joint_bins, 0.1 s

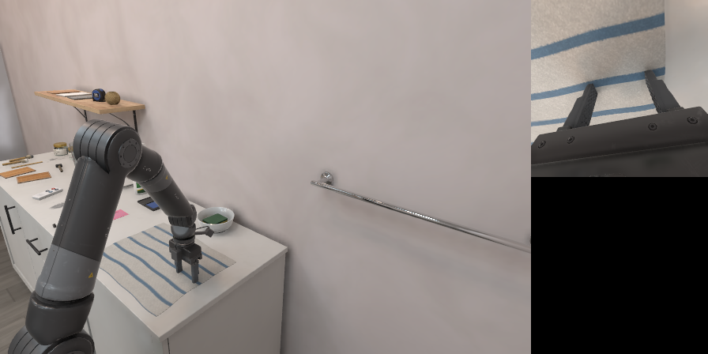R joints -4 21 17 123 -10 38 26, 479 147 13, 0 0 -100, 4 -100 0, 72. Camera -51 -622 721, 72 59 -36, 64 -77 3

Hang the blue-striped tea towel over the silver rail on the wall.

127 128 128 127 127 130 129 143
